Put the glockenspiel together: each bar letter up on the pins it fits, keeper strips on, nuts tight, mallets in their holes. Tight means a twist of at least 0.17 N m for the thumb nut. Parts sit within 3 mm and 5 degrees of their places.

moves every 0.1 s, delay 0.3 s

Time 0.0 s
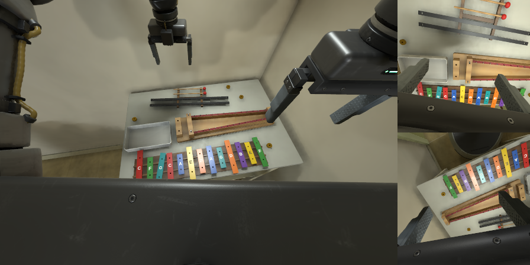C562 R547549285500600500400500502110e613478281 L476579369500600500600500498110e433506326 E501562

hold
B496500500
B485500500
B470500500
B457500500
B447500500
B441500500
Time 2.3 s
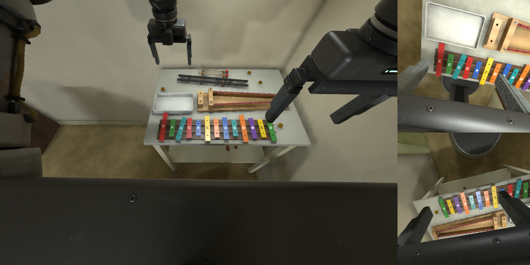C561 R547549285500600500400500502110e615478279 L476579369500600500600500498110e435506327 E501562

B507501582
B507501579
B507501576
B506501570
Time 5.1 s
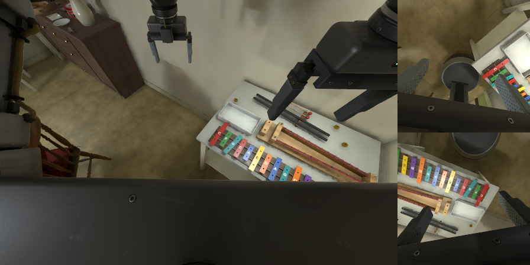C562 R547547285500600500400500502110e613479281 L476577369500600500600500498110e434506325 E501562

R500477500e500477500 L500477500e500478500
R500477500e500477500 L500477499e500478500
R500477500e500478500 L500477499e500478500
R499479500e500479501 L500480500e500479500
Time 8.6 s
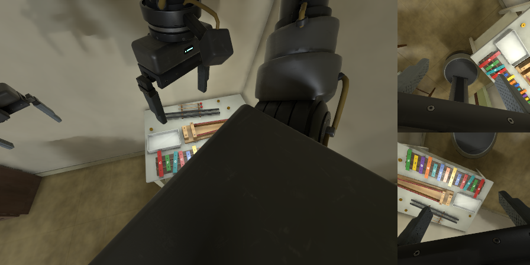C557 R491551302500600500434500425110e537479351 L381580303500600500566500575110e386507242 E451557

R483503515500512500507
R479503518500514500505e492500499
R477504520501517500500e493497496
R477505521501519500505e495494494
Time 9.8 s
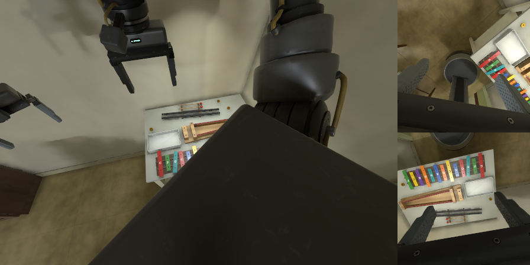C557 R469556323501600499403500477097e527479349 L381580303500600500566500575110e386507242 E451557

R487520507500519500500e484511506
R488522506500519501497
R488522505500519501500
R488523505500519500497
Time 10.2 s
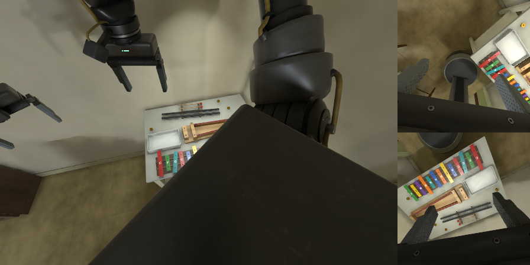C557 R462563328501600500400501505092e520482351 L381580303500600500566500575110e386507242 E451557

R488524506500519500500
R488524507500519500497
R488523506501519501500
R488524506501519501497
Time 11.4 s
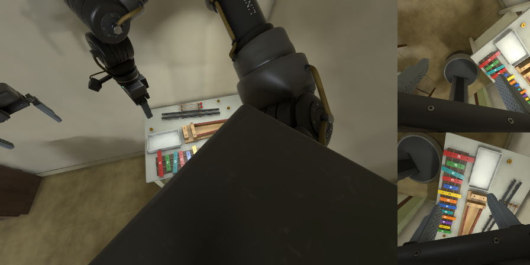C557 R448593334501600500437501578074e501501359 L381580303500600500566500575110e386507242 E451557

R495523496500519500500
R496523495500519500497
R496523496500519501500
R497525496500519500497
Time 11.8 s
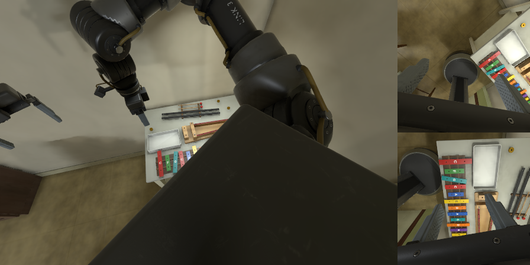C557 R445604334501600500461500592068e496509360 L381580303500600500566500575110e386507242 E451557

R497525496500519500500
R496525496501519500496
R496525495501519500500e489517499
R496524495500519500497e490517499
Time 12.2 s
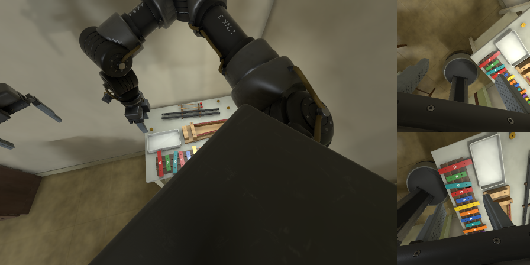C557 R443613332500600499487501599062e491517361 L381580303500600500566500575110e386507242 E451557

R496523495500519501500e492518500
R496524496500519501500
R497525496500519500500
R497526495500520500495
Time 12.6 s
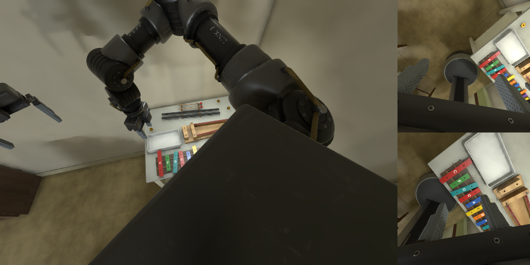C557 R442624330500600500515500599055e487524361 L381580303500600500566500575110e386507242 E451557

R498527494500520500500
R498528495500519500500
R498529495500519500500
R498529495500519500496
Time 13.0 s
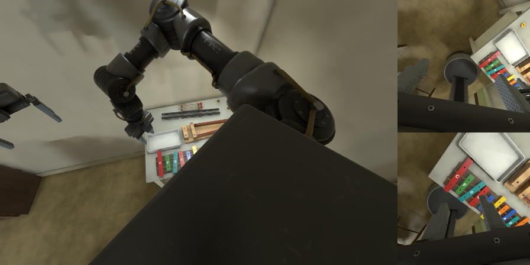C557 R440634328500600500542500591050e483533360 L381580303500600500566500575110e386507242 E451557

R498531494500519500500
R497532494501519501500
R499533493501519501500e494526494
R500533493500519500496
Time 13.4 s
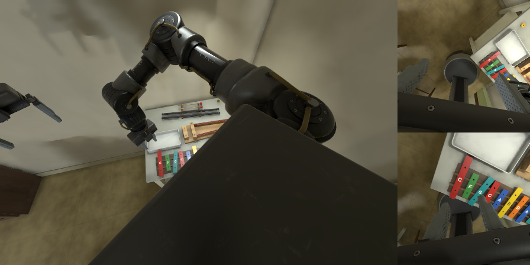C557 R439646327501600499565500576046e480544360 L381580303500600500566500575110e386507242 E451557

R500532494500519500500
R500532494500519500500
R500531494500518500500
R500529494500516501500
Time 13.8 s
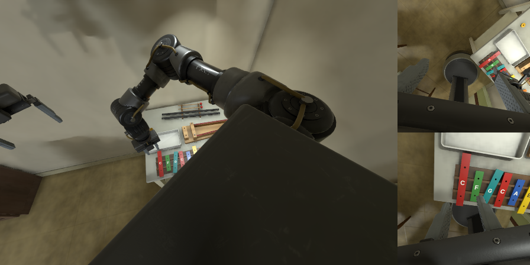C557 R439661324501600500583500555042e478556357 L381581303500600500566500575110e386507242 E451557

R500524495500513501500
R499519496500511500503
R499512497500507500500
R500507498500504500500
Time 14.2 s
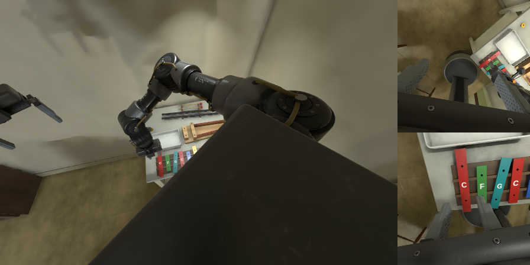C557 R439673321500600500594500533042e477568354 L381581303500600500566500575110e386507242 E451557

R500503499501502500495
hold
hold
hold
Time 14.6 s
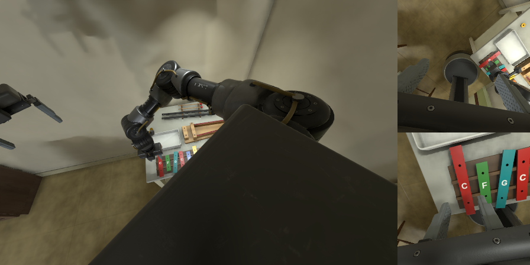C557 R439678321500600500597500524045e477573353 L381581303500600500566500575110e386507242 E451557

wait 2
R500503500
R501506501
R501512501
R501517501499500501503
R501523501
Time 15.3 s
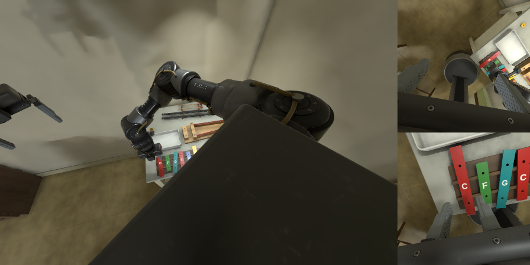C557 R439678321500600500597500524040e477574352 L381581303500600500566500575110e386507242 E451557

R501527502e499516493
R501526501500500500495
R501522501
R500515501
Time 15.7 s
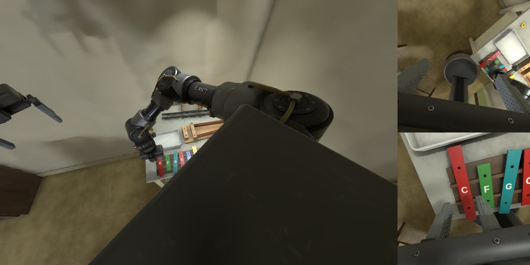C557 R439685321500600499597500524043e478578351 L381581303500600500566500575110e386507242 E451557

R500509501500500500506
R500504500
hold
hold
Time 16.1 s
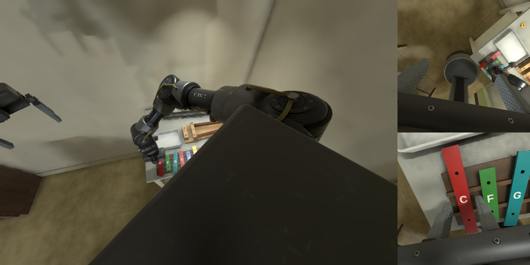C557 R439694322500600499597500524038e477583348 L381580303500600500566500575110e387507242 E451557

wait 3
R500501500
R500503500501500500500
R500507500
R500509500
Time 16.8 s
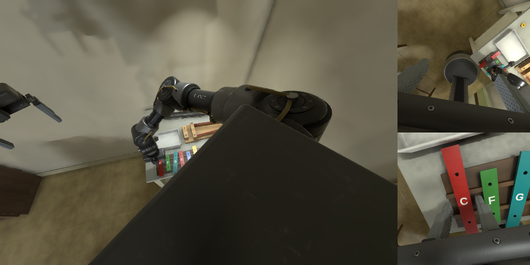C557 R439695322500600499597500524038e477584348 L381580303500600500566500575110e386507242 E451557

R500508500500499500500
R500505500
R500503499
R500501499
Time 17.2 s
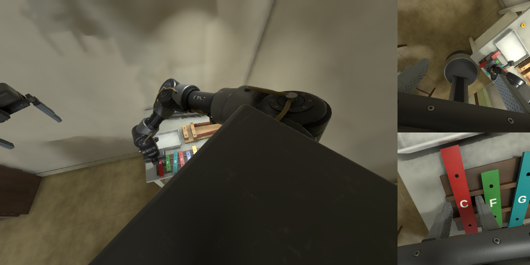C557 R439697322500600500597500524038e477586346 L381580303500600500566500575110e386507242 E451557

hold
hold
R500500500501500500476
hold
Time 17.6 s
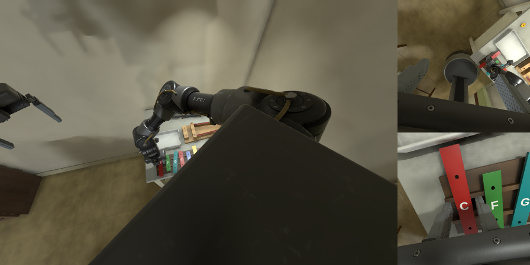C557 R439699322500600500597500525038e477587346 L381580303500600500566500575110e386507242 E451557

hold
hold
hold
hold
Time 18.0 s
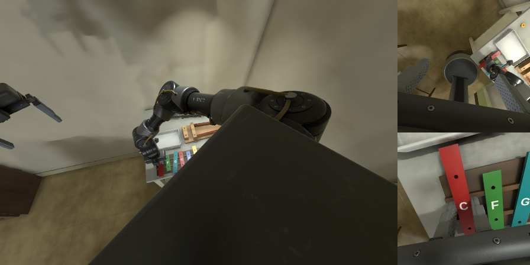C557 R439699322500600501597500525025e477587345 L381580303500600500566500575110e386507242 E451557

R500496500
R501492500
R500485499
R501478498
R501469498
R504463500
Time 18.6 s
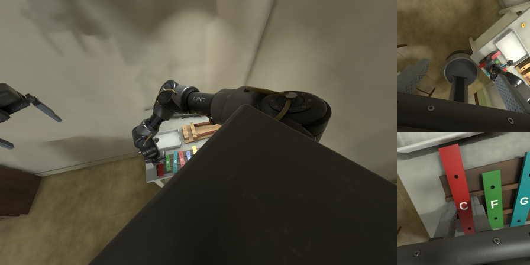C557 R439697322500600501597500525025e477586346 L381580303500600500566500575110e386507242 E451557

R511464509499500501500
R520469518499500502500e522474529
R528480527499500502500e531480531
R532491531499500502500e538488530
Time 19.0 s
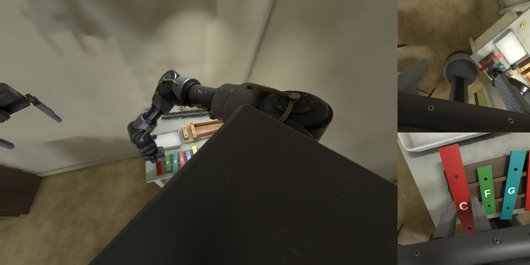C557 R440686321500600501597500525025e478579351 L381580303500600500566500575110e386507242 E451557

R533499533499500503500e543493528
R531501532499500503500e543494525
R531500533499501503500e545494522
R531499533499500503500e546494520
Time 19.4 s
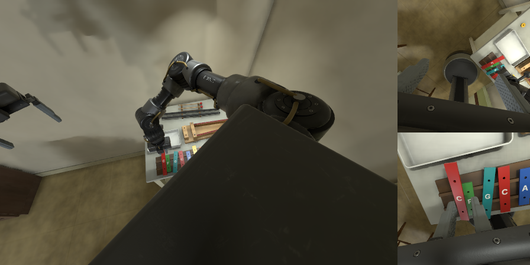C557 R448677329497600500597503525025e490570363 L381580303500600500566500575110e387507242 E451557

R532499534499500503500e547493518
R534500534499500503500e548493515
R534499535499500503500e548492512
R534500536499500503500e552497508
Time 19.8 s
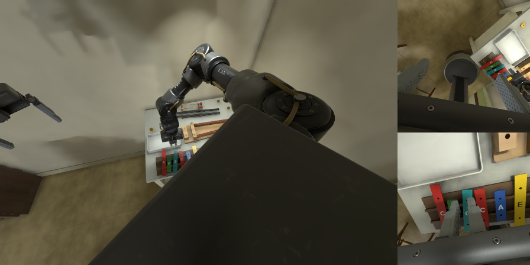C557 R463677345492600499597508524014e508568372 L381580303500600500566500575110e386507242 E451557

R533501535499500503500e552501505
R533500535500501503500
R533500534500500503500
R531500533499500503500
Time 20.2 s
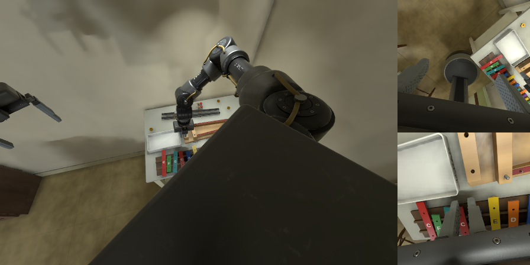C557 R477677359488599497596513524014e528566377 L381580303500600500566500575110e386507242 E451557

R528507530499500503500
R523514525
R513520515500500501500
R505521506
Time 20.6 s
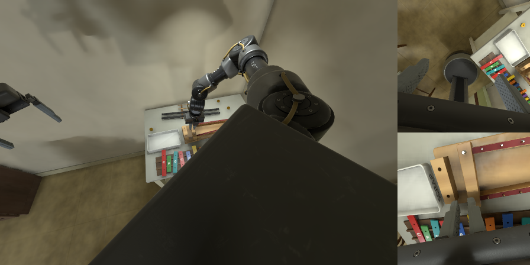C557 R490677373484599496596517524014e546564378 L381580303500600500566500575110e386507242 E451557

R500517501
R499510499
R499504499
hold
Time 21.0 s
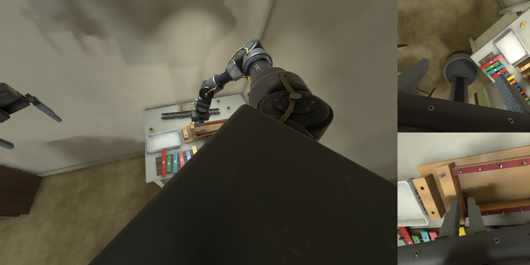C557 R496684380482598495595519524014e549568377 L381580303500600500566500575110e386507242 E451557

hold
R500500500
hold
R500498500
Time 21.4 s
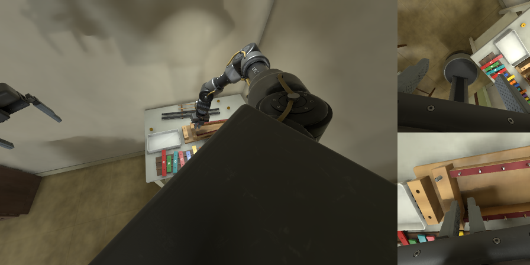C557 R496687380482598496595519524014e548570377 L381580303500600500566500575110e386507242 E451557

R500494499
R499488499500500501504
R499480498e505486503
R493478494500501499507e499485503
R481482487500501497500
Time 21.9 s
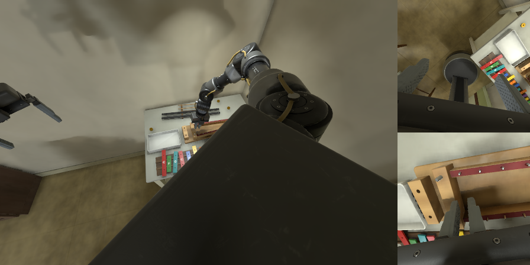C557 R496686380482598496595519524014e549569376 L381580303500600500566500575110e386507242 E451557

R469489479500501497504
R461495475501501496500
R458499473501502496503
R458502471501502495500
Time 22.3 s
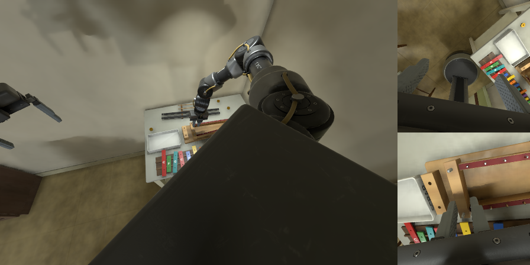C557 R492678378482598496596518523022e548565378 L381580303500600500566500575110e386507242 E451557

R459504470501502495503e446507493
R458503469501502496500e444506490
R459502469501502496503
R458501469501502496500
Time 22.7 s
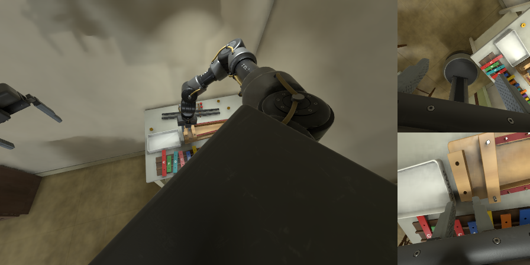C557 R477678367488599498597512521029e531567377 L381580303500600500566500575110e386507242 E451557

R459502470501501496504
R458503470501501496500
R462510473500501496500
R470520479500501497500
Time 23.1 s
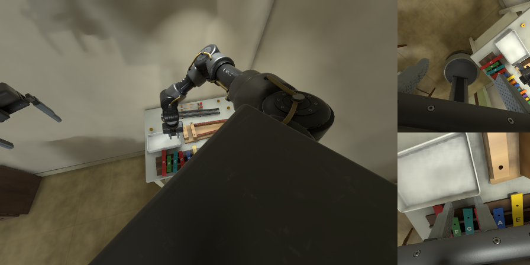C557 R459678354494600499598506518035e508570372 L381580303500600500566500575110e386507242 E451557

R482527487500501498500
R491528494
R498523499501500500504
R501515500
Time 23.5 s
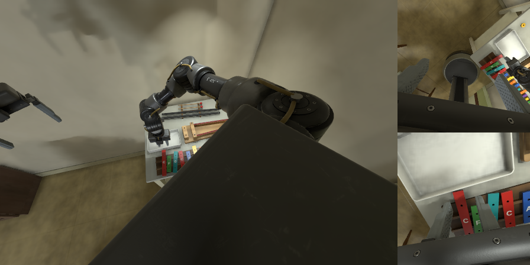C557 R444683344499600499599501517039e490576362 L381580303500600500566500575110e387507242 E451557

R501508500
hold
R500500500500500500497
hold
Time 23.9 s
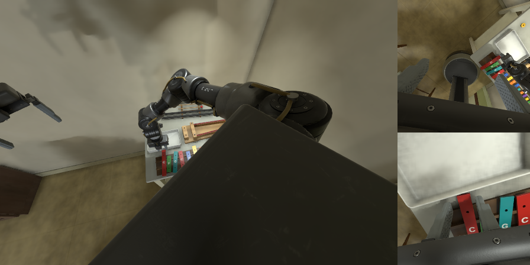C557 R441692342500600500599500516040e486583356 L381580303500600500566500575110e386507242 E451557

hold
R500500500
hold
hold
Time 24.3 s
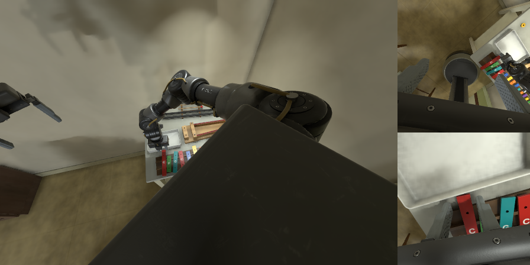C557 R442693342500600500599500516040e486583356 L381580303500600500566500575110e387507242 E451557

R500502500
R501504500500500501503
R501507499e498502497
R500510499e497504495
R499513499500500500496
R501513499
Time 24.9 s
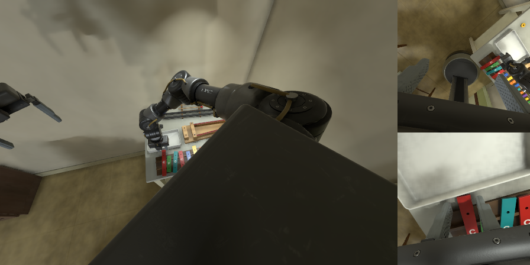C557 R442694342500600500599500516040e486584355 L381580303500600500566500575110e387507242 E451557

R501510499
R500506500
hold
hold
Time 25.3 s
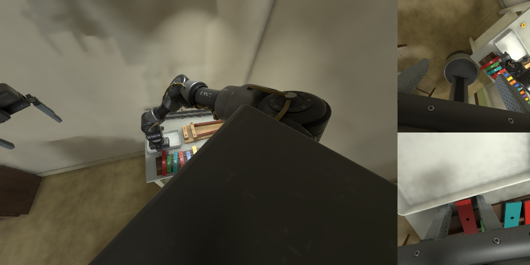C557 R442699342500600500599500516041e485587353 L381580303500600500566500575110e386507242 E451557

R501500499
hold
hold
hold
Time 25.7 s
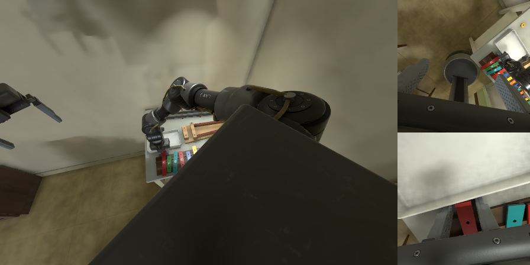C557 R442701341500600500599500516038e485588352 L381580303500600500566500575110e386507242 E451557

hold
R500500500500500500462
hold
hold
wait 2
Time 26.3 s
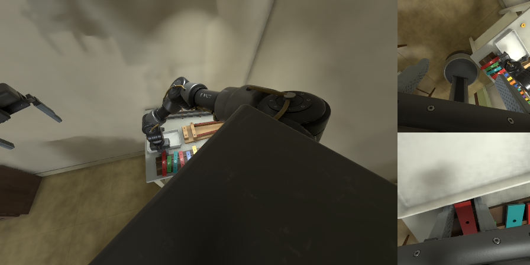C557 R442701341500600500599500516027e485588352 L381580303500600500566500575110e386507242 E451557

hold
R500498500
R500497499
R499495499
R498493498
R495493498
R493494498
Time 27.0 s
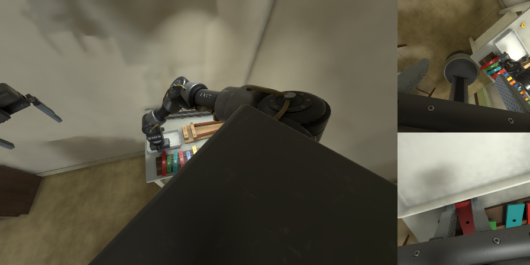C557 R442700341500600500599500516025e485588352 L381580303500600500566500575110e386507242 E451557

R493496499
R495498499499500500500
R498499499
hold
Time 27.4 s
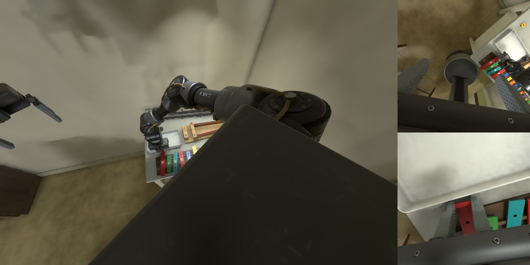C557 R440698341500600500599500516025e484586352 L381580303500600500566500575110e386507242 E451557

hold
R500498500
R500495500
R500490499
R501486499
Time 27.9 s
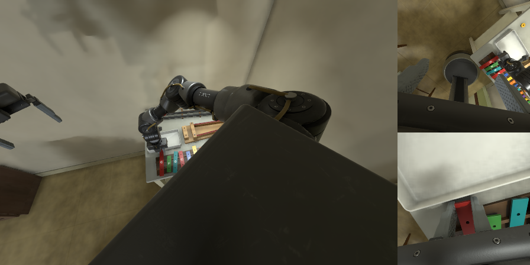C557 R439698340500600500599500516025e483586352 L381580303500600500566500575110e386507242 E451557

R500481499
R500476500
R504472503
R509472508
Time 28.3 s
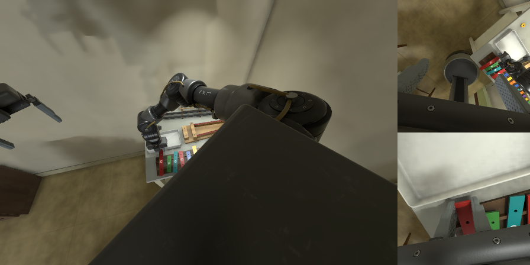C557 R439694340500600500599500516025e484584353 L381580303500600500566500575110e386507242 E451557

R517478517
R523486524499499499500
R528494528e525488519
R528497530500499500500e526490517
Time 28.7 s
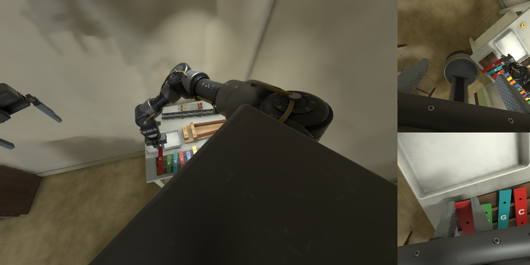C557 R441684342499600500599501516025e487577359 L381580303500600500566500575110e386507242 E451557

R527499530500499500500e527493516
R526500529e526494514
R526500529499499500500
R526498530500499500500
